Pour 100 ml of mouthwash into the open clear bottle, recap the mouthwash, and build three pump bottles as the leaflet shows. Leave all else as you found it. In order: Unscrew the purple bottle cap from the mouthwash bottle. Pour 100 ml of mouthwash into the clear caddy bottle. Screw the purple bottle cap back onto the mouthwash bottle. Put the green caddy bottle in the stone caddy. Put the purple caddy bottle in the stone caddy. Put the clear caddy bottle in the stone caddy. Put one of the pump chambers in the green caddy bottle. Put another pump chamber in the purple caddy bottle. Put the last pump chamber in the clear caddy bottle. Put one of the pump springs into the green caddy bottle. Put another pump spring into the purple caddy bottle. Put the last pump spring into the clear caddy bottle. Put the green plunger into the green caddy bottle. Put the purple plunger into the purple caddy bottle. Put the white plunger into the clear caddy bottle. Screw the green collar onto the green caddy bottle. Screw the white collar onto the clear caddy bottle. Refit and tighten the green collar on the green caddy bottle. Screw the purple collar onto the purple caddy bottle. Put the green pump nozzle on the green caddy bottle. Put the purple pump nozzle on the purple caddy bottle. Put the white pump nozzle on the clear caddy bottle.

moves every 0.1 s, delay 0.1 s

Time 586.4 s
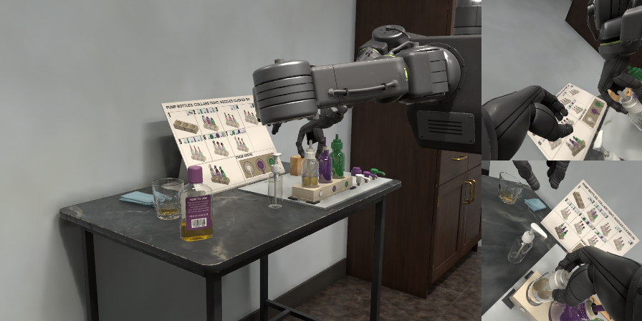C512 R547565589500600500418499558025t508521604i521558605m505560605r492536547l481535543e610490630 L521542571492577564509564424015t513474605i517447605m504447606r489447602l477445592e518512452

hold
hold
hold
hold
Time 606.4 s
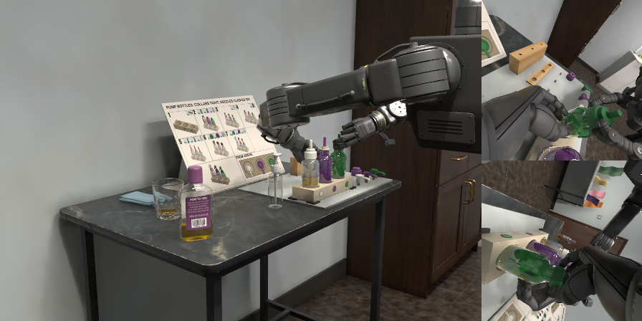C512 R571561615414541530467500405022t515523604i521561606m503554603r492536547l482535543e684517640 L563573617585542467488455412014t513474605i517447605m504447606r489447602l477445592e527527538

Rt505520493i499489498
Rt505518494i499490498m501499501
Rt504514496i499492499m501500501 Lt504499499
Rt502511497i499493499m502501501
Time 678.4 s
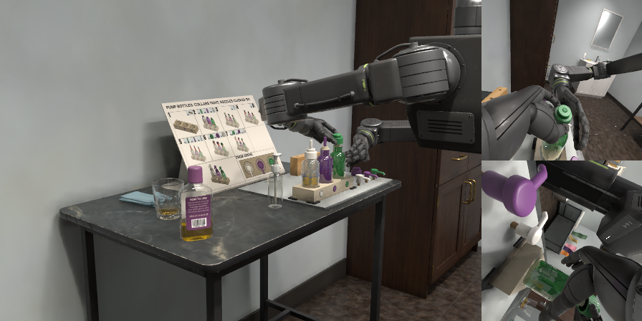C512 R574574616410530469533500405081t512490603i517585605m503589606r490590602l477588586e675551630 L569558613573557463453503412010t508470602i513433602m505463553r491464547l482465542e525524536

hold
hold
hold
hold
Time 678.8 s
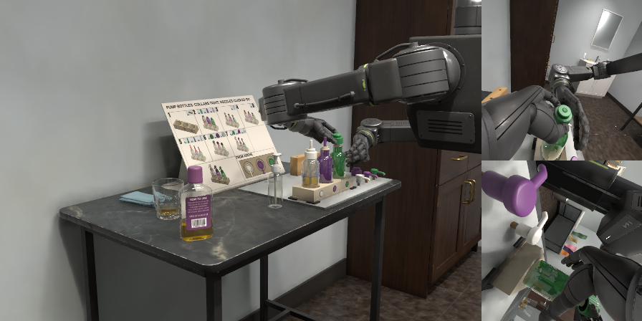C512 R574574616410530469533500405081t512490603i517585605m503589606r490590602l477588586e675551630 L569558613573557463453503412010t508470602i513433602m505463553r491464547l482465542e525524536

hold
hold
hold
hold
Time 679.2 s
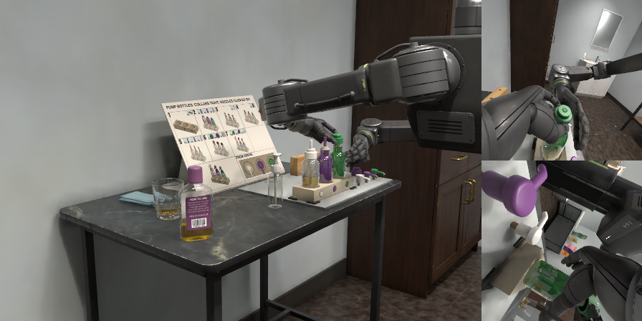C512 R574574616410530469533500405081t512490603i517585605m503589606r490590602l477588586e675551630 L569558613573557463453503412010t508470602i513433602m505463553r491464547l482465542e525524536

hold
hold
hold
hold
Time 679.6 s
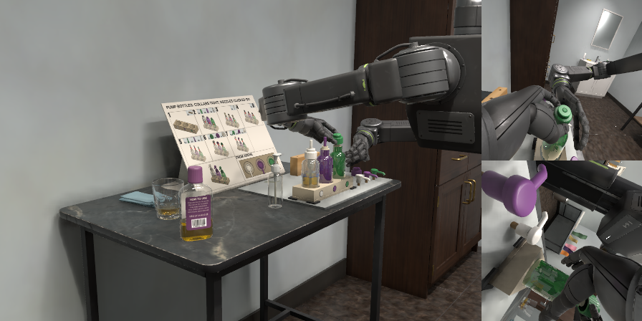C512 R574574616410530469533500405081t512490603i517585605m503589606r490590602l477588586e675551630 L569558613573557463453503412010t508470602i513433602m505463553r491464547l482465542e525524536

hold
hold
hold
hold
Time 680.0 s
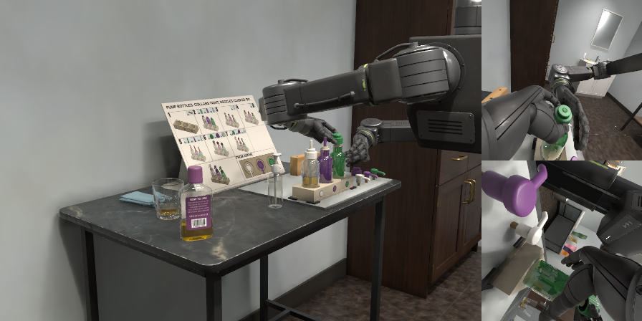C512 R574574616410530469533500405081t512490603i517585605m503589606r490590602l477588586e675551630 L569558613573557463453503412010t508470602i513433602m505463553r491464547l482465542e525524536

hold
hold
hold
hold
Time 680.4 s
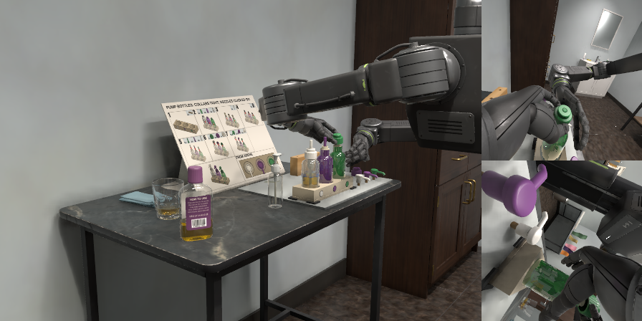C512 R574574616410530469533500405081t512490603i517585605m503589606r490590602l477588586e675551630 L569558613573557463453503412010t508470602i513433602m505463553r491464547l482465542e525524536

hold
hold
hold
hold
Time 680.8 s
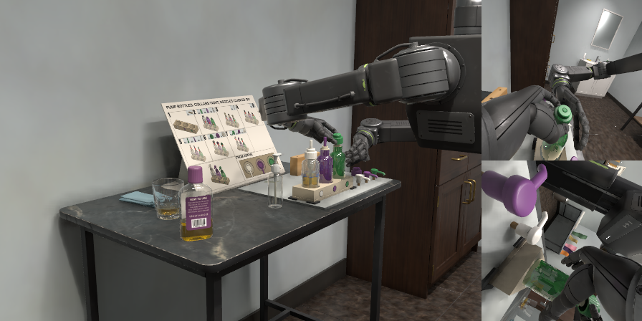C512 R574574616410530469533500405081t512490603i517585605m503589606r490590602l477588586e675551630 L569558613573557463453503412010t508470602i513433602m505463553r491464547l482465542e525524536

hold
hold
hold
hold
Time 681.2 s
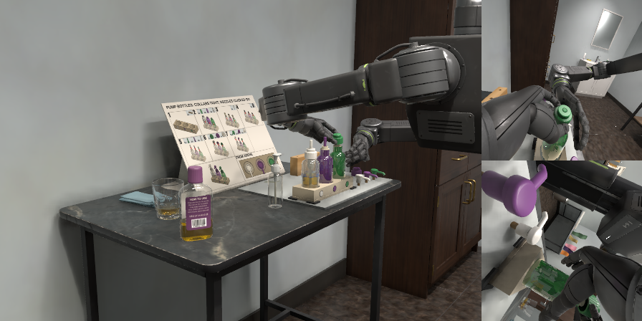C512 R574574616410530469533500405081t512490603i517585605m503589606r490590602l477588586e675551630 L569558613573557463453503412010t508470602i513433602m505463553r491464547l482465542e525524536

hold
hold
hold
hold
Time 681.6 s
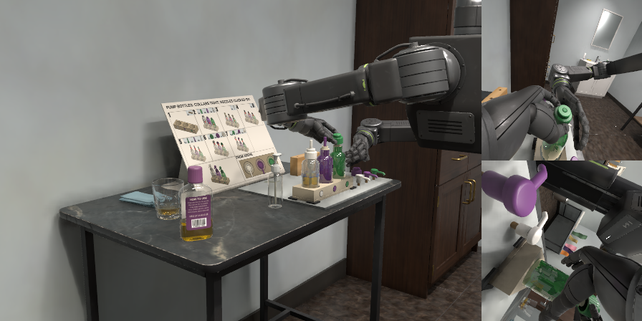C512 R574574616410530469533500405081t512490603i517585605m503589606r490590602l477588586e675551630 L569558613573557463453503412010t508470602i513433602m505463553r491464547l482465542e525524536

hold
hold
hold
hold
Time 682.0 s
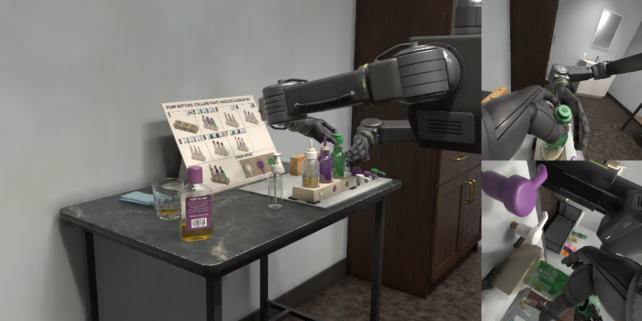C512 R574574616410530469533500405081t512490603i517585605m503589606r490590602l477588586e675551630 L569558613573557463453503412010t508470602i513433602m505463553r491464547l482465542e525524536

hold
R497503498t500501501i501500500m500499500r500498500l500499501 L500499498499501501500
R495506497t500507501i500495500m500493500r500492500l500495503 L499499498498503503500
R493508496t500511501i500492500m500488500r500488500l500492504 L499499499496505505500
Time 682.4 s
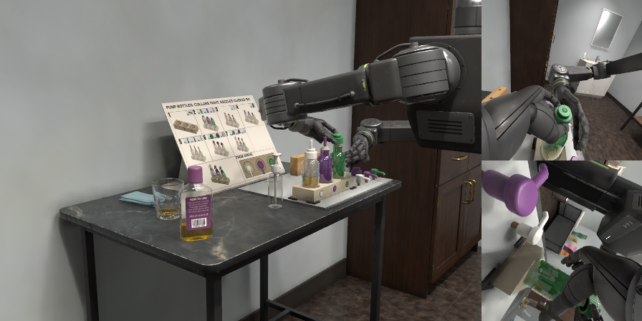C512 R573575616410530469533500405081t512491604i518583606m503587606r490587602l477586587e674551629 L569558613572558462452502413010t508470602i513433602m505463553r491464547l482465542e526524537

R493509496t500514503i500496501m500497500r500495500l500496502 L499499499495506506500
R493509496t500499500i500506498m500500499r500499500 L499499499495507506500
R493508496t501500500i500502499m500497500r500498500l500498501 L499499498496508505500
R495505496t500497499i500500499l500499501 L500501498497508503500
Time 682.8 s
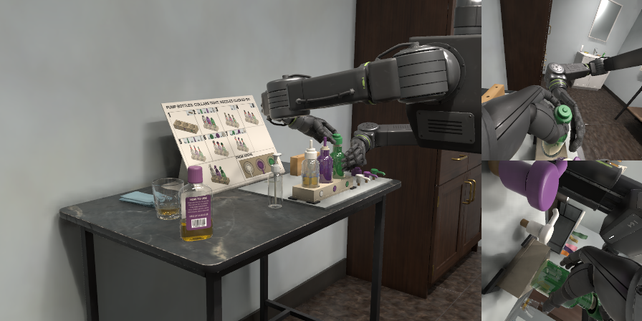C512 R571578615410530469533500405071t513498606i517582606m503582605r490581602l476582589e672554629 L569558613565560453445494416010t508470602i513433602m505463553r491464547l482465542e529521541

Rt500500499i500497499m500496500l500498501 L500503499499507502500
Rt500502500i500497500 L501504499500506501500e512498512
Rt501520501i500491501m500494500 L500504498e508499509
Rt500500499i500499500m501500500 L500504498e505499505
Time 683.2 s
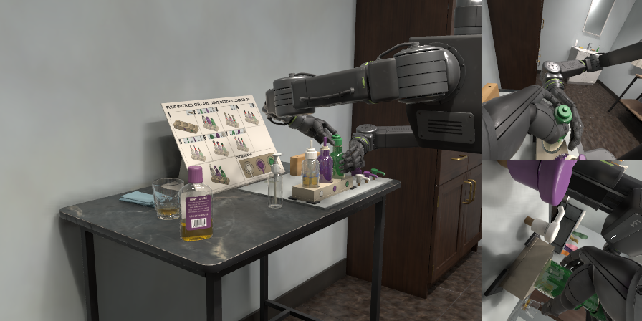C512 R570579614410530469533500405061t513503605i517577606m503577605r490578602l476579590e671554628 L569560613561560448440492420010t508471602i513433602m505463553r491464547l482465542e532521545

Rt500507500i500496500m500498500 L500504498
Rt500492499i500503499m500503500
L501503498
Rt500495499
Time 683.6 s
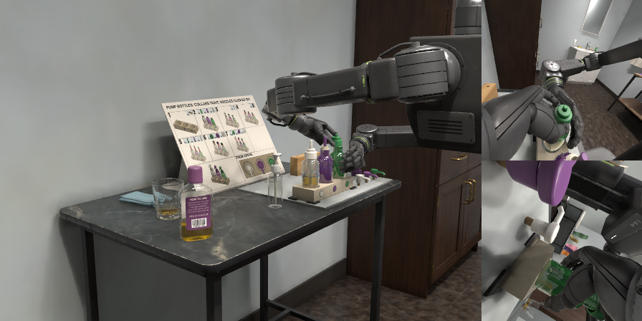C512 R570579614410530469533500405061t513503605i517576605m503577605r490578602l476579590e671554628 L568560613561560448439493421010t510471602i514433602m505463553r491464547l482465542e532521545

hold
Ri500501500 Lt506465479
hold
hold
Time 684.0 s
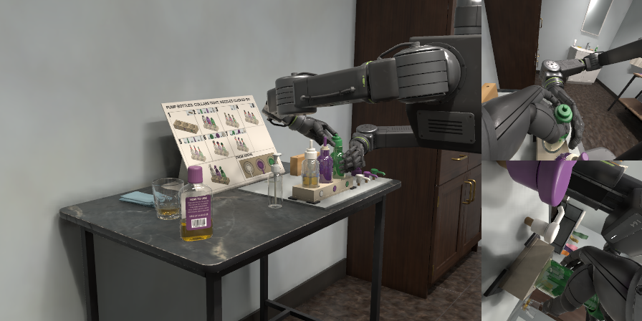C512 R570579614410530469533500405064t513501604i517577605m503578605r490578602l476579590e671554628 L568561613561560448439493421010t510471602i514433602m505463553r491464547l482465542e532521545

hold
hold
hold
hold
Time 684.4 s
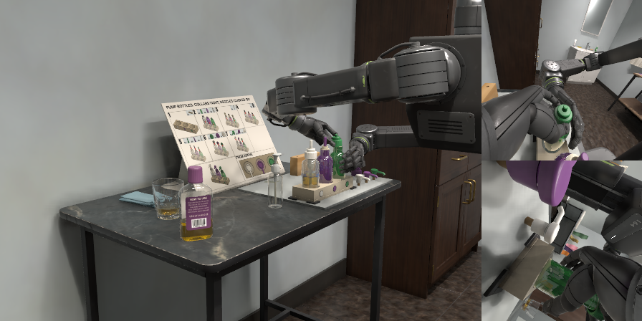C512 R570579614410530469533500405064t513501604i517578605m503578605r490578602l476579590e671554628 L568561613561560448439493421011t510471603i514433602m505463553r491464547l482465542e532521545

hold
hold
hold
hold
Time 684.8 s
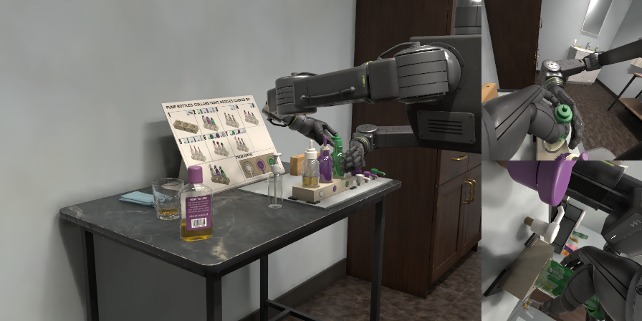C512 R570579614410530469533500405064t513501604i517578605m503578605r490578602l476579590e671554628 L568561613561560448439493421011t510471603i514433602m505463553r491464547l482465542e532521545

hold
hold
hold
hold
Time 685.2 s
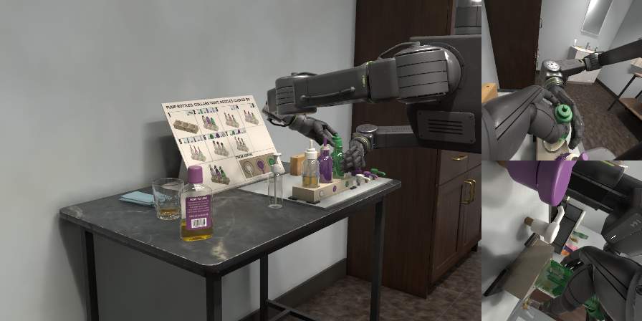C512 R570579614410530469533500405064t513501604i517578605m503578605r490578602l476579590e671554628 L568560613561560448439493421011t510471603i514433602m505463553r491464547l482465542e532521545

hold
hold
hold
hold
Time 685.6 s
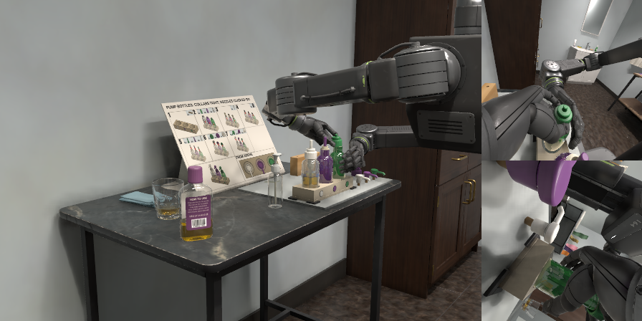C512 R570579614410530469533500405064t513501604i517578605m503578605r490578602l476579590e671554628 L568560613561560448439493421011t510471603i514433602m505463553r491464547l482465542e532521545

hold
hold
hold
hold
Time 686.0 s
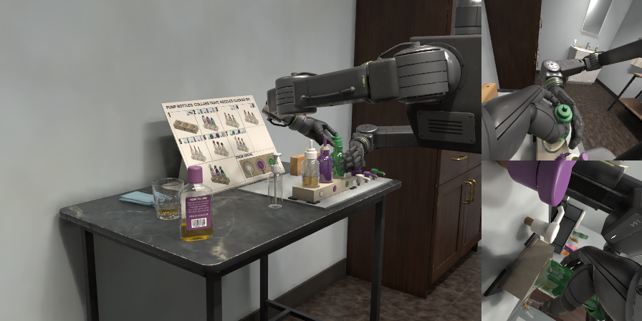C512 R570579614410530469533500405064t513501604i517578605m503578605r490578602l476579590e671554628 L568560613561560448439493421011t510471603i514433602m505463553r491464547l482465542e532521545

hold
hold
hold
hold
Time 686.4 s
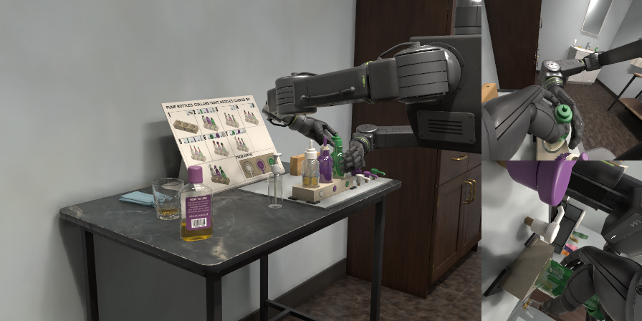C512 R570579614410530469533500405064t513501604i517578605m503578605r490578602l476579590e671554628 L568560613561560448439493421011t510471603i514433602m505463553r491464547l482465542e532521545

hold
hold
hold
hold
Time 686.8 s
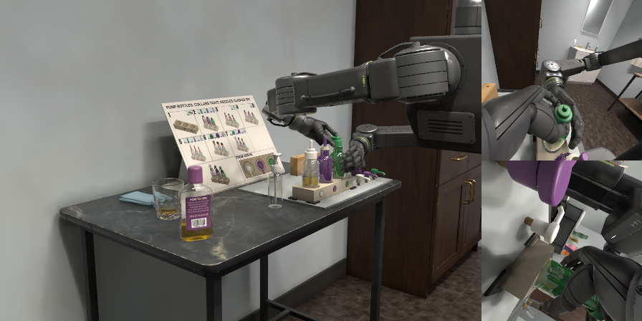C512 R570579614410530469533500405064t513501604i517578605m503578605r490578602l476579590e671554628 L568560613561560448439493421011t510471603i514433602m505463553r491464547l482465542e532521545

hold
hold
hold
hold
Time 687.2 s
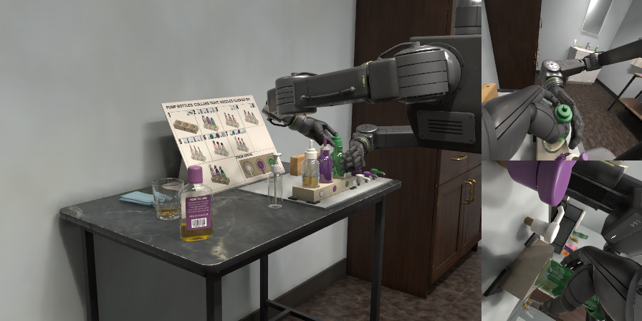C512 R570579614410530469533500405064t513501604i517578605m503578605r490578602l476579590e671554628 L568560613561560448439493421011t510471603i514433602m505463553r491464547l482465542e532521545

hold
hold
hold
hold
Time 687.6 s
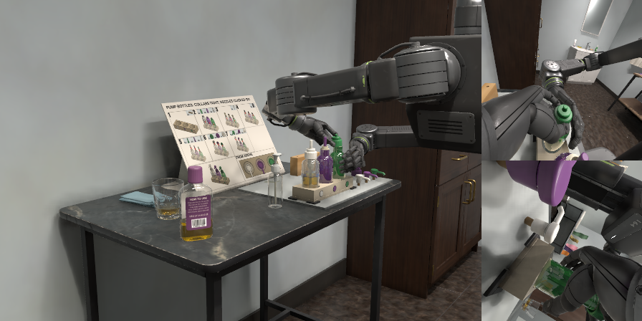C512 R570579614410530469533500405064t513501604i517578605m503578605r490578602l476579590e671554628 L568560613561560448439493421011t510471603i514433602m505463553r491464547l482465542e532521545

hold
Lt505465478i509556464
hold
hold
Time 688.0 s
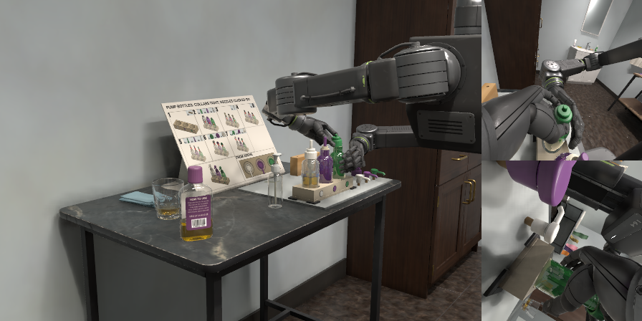C512 R570579614410530469533500405064t513501604i517578605m503578605r490578602l476579590e671554628 L569560613561560448439493421010t508470602i514433602m505463553r491464547l482465542e532521545

hold
Lt511467480
hold
hold
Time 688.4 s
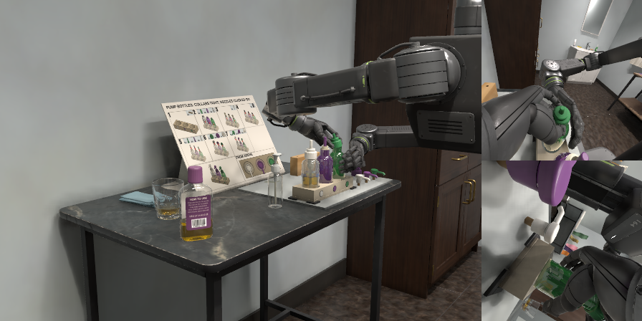C512 R570579614410530469533500405064t513501604i517578605m503578605r490578602l476579590e671554628 L569561613561560448439493421009t504469601i515433602m505463553r491464547l482465542e532521545

hold
Lt513467480
hold
hold
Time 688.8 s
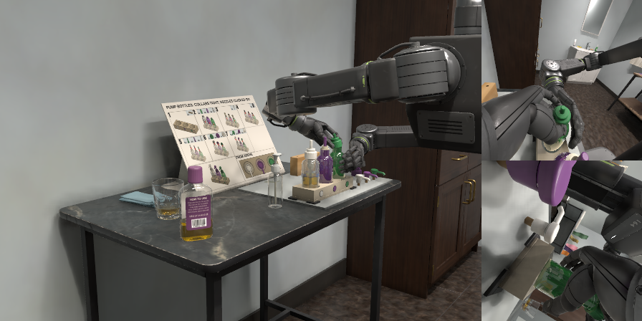C512 R570579614410530469533500405064t513501604i517578605m503578605r490578602l476579590e671554628 L569561613561560448439493421010t505470602i515433602m505463553r491464547l482465542e532521545

hold
hold
L500500498
hold
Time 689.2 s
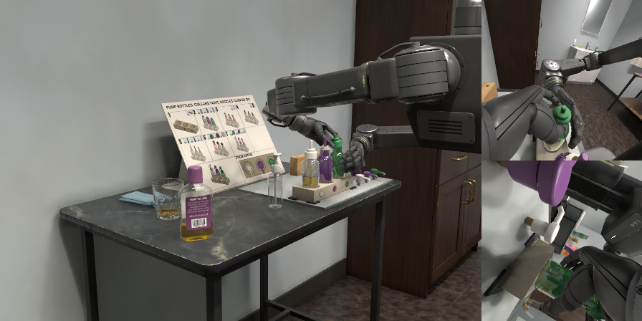C512 R570579614410530469533500405064t513501604i517578605m503578605r490578602l476579590e671554628 L569561613561560448439493421010t506470602i515433602m505463553r491464547l482465542e532521545

Lt512466479i508556464
hold
hold
hold
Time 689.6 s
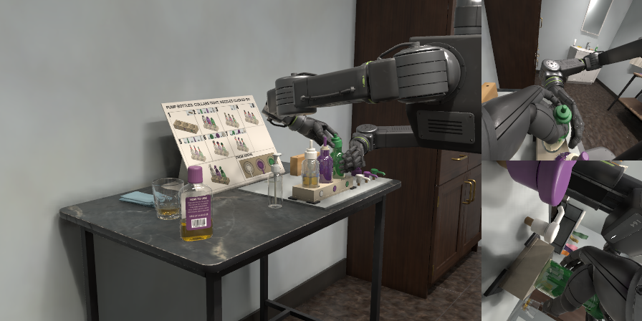C512 R570579614410530469533500405064t513501604i517578605m503578605r490578602l476579590e671554628 L568561613561560448439493421010t507470602i515433602m505463553r491464547l482465542e532521545

hold
hold
hold
hold
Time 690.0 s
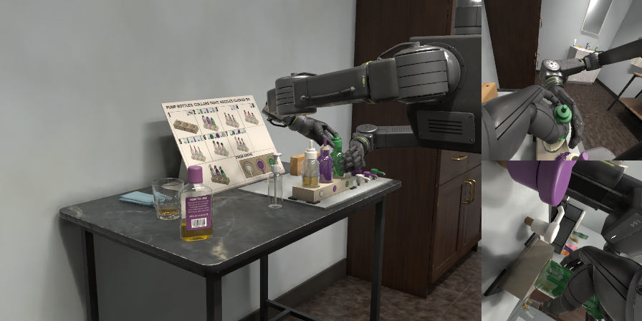C512 R570579614410530469533500405064t513501604i517578605m503578605r490578602l476579590e671554628 L568561613561560448439493421010t508470602i515433602m505463553r491464547l482465542e532521545

hold
hold
hold
hold
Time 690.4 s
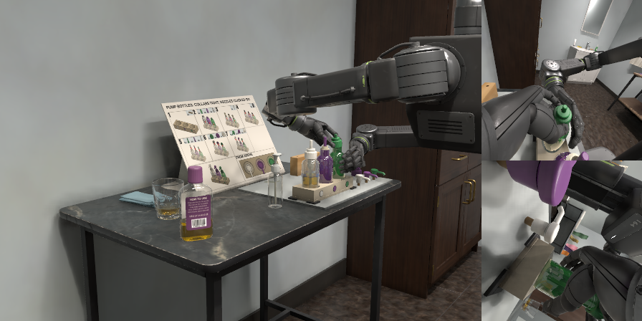C512 R570579614410530469533500405064t513501604i517578605m503578605r490578602l476579590e671554628 L568561613561560448439493421010t508470602i515433602m505463553r491464547l482465542e532521545

hold
hold
hold
Lt511465479i509556465
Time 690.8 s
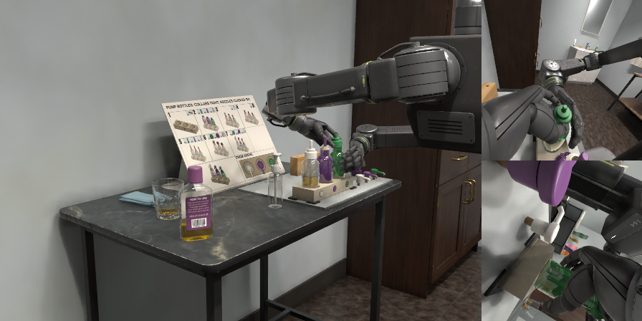C512 R570579614410530469533500405064t513501604i517578605m503578605r490578602l476579590e671554628 L568561613561560448439493421010t508470602i515433602m505463553r491464547l482465542e532521545

hold
hold
hold
hold
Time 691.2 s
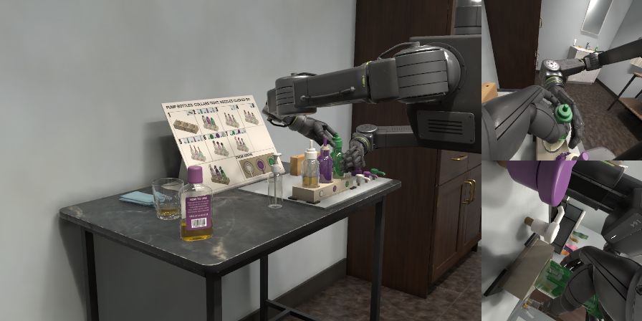C512 R570579614410530469533500405064t513501604i517578605m503578605r490578602l476579590e671554628 L569561613561560448439493421011t511471603i514433602m505463553r491464547l482465542e532521545

hold
hold
hold
hold
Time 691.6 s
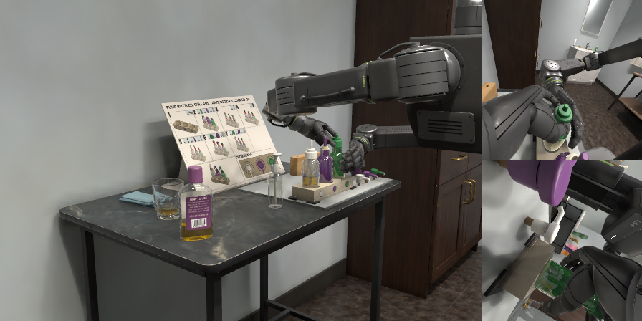C512 R570579614410530469533500405064t513501604i517578605m503578605r490578602l476579590e671554628 L569561613561560448439493421011t511471603i514433602m505463553r491464547l482465542e532521545

hold
hold
Rt500504500i500497500m500497500r500496500l500497501 L500500498
Rt500506500i500495500m500495500r500495500l500496502 L500499498
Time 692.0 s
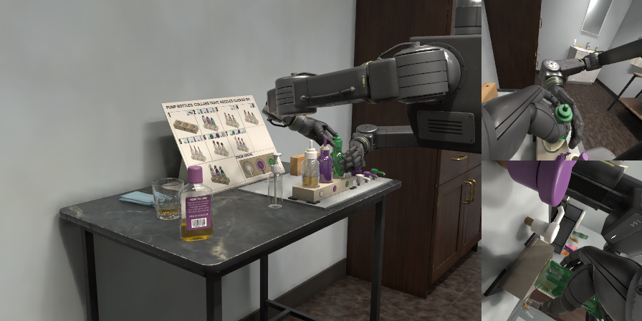C512 R570579614410530469533500405063t513502604i517577605m503577605r490577602l476579590e671554628 L569561613561560448439493421011t511471603i513433602m505463553r491464547l482465542e532521545

Rt500506500i500495500m500495500r500495500 Lt506465478
Rt500506500i500495500m500495500r500495500l500494501 L499498498
Rt500501500i500499500m500498500r500495500l500495500
Rt500514499i500493500m500497499r500495500l500496500
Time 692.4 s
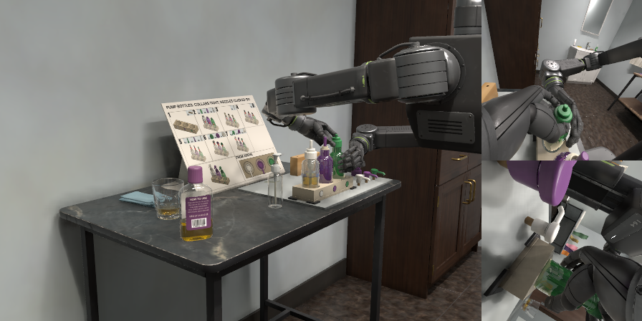C512 R570579614410530469533500405051t513507604i517571605m504571605r490571602l477570593e671554628 L568561613561560448439493421009t510470602i513435602m505463553r491464547l482465542e532521545

Rt502534492i500483498m500492498l500499499
Rt505549480i500474494m500487497l500501498
Rt504542485i500481496m500491499l500505499
Rt503536488m500490499r500495500
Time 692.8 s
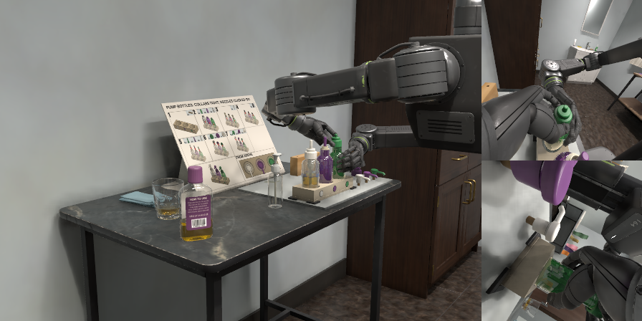C512 R570579615410530469532500405041t513514604i518567605m503567604r490568602l477569593e671554628 L568561613561560448439493421010t509471602i513434602m505463553r491464547l482465542e532521545

Rt502527493i499485497m500492499r500496500l500503499
Rt501518497i499490499m500495500r500498500l500502500
Rt501509499i500495500m500498500
Rt501505500i500498500m500499500
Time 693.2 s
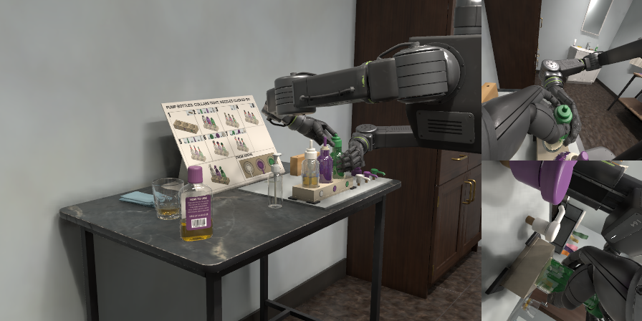C512 R570579615410530469533500405042t512512604i517566605m503567605r490567602l477574592e671554628 L568560613561560448439493421011t509471603i513433602m505463553r491464547l482465542e532521545

Rt501505500
Rt501505500i500499500m500501500r499500500
Rt501505500
hold
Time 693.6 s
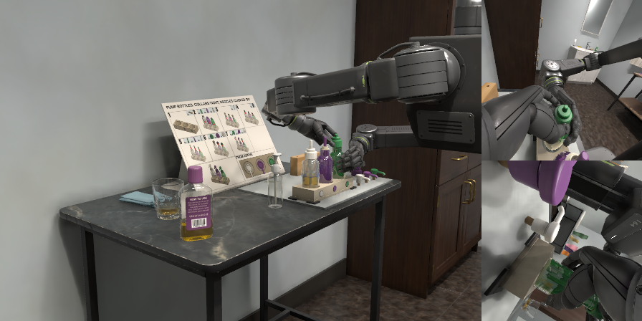C512 R570579614410530469533500405045t512510605i517567605m503567605r489567602l477574592e671554628 L568560613561560448439493421011t509471603i513433602m505463553r491464547l482465542e532521545

Rt501505500m500499500
Rt501504500i500499500r501500500
hold
Ri500500499
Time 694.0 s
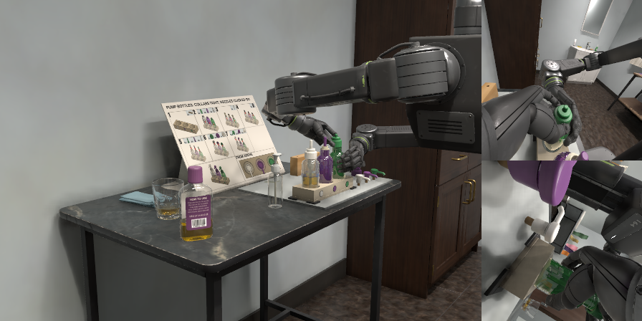C512 R570579614410530469533500405045t513510605i517567606m503567605r490567602l477574592e671554628 L568560613561560448439493421011t509471603i513433602m505463553r491464547l482465542e532521545

hold
hold
hold
Ri500500501
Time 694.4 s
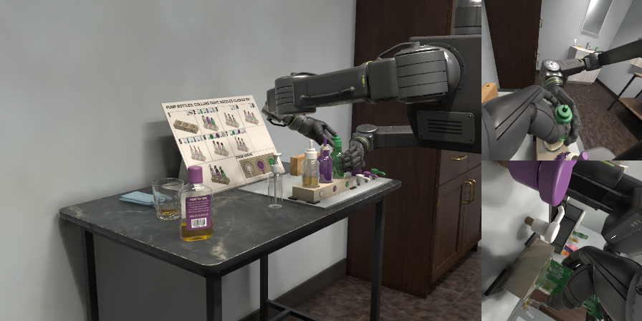C512 R570579614410530469533500405045t513510605i518567605m503567605r490567602l477574592e671554628 L568560613561560448439493421011t509471603i513433602m505463553r491464547l482465542e532521545

hold
hold
Rt500504500i500499500
hold
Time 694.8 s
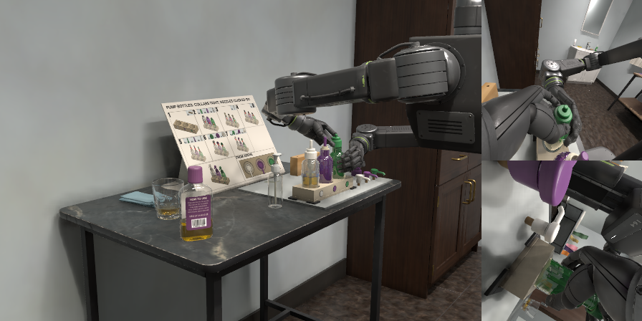C512 R570579614410530469533500405045t512510605i517567606m503567605r490567602l477574592e671554628 L568560613561560448439493421011t509471603i513433602m505463553r491464547l482465542e532521545

hold
Lt506465479i510556464
hold
hold
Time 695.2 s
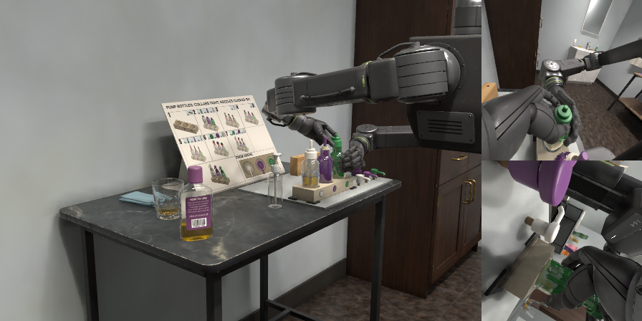C512 R570579614410530469533500405045t512509605i517567605m503567605r490567602l477574592e671554628 L568560613561560448439493421010t507471602i514433602m505463553r491464547l482465542e532521545

hold
hold
hold
Lt511465479
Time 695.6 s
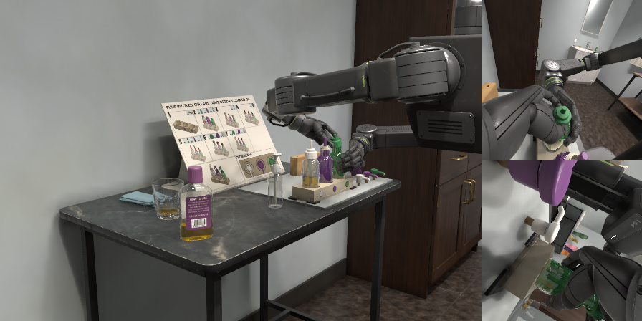C512 R570579614410530469533500405045t512509605i517567605m503567605r490567602l477574592e671554628 L568560613561560448439492421010t505471602i514433602m505463553r491464547l482465542e532521545

hold
hold
hold
hold
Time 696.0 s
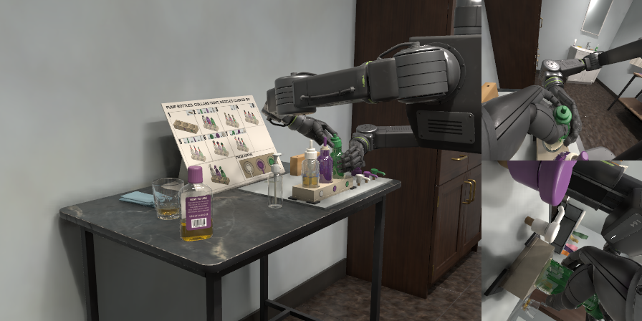C512 R570579614410530469533500405045t512509605i517567605m503567605r490567602l477574592e671554628 L568560613561560448439492421010t506471602i514433602m505463553r491464547l482465542e532521545

hold
hold
hold
hold
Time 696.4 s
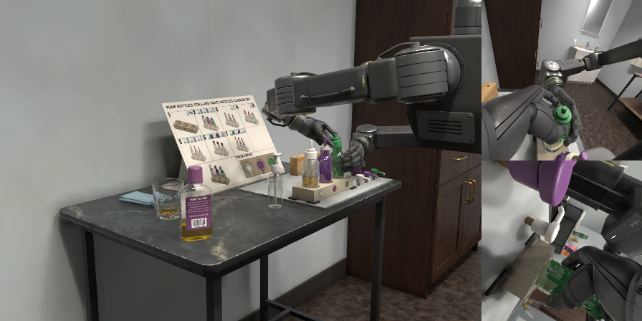C512 R570579614410530469533500405045t512509605i517567605m503567605r490567602l477574592e671554628 L568560613561560448439492421010t506471602i514433602m505463553r491464547l482465542e532521545

hold
Lt512465479
hold
hold
